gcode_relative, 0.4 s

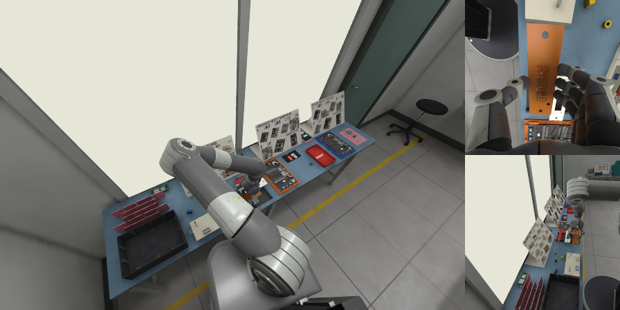R 445 -86 127, 0 10 -99, 97 26 3, 49, tips 0 -37 175, 30 35 178, 0 35 178, -30 35 178. Base. Camera 15 134 1060, 62 -19 -76, -29 -96 0

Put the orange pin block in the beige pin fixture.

G91 G1 X-12.2 Y93.1 Z17.8 A-0.3 B-1.4 C-0.5 S34.3
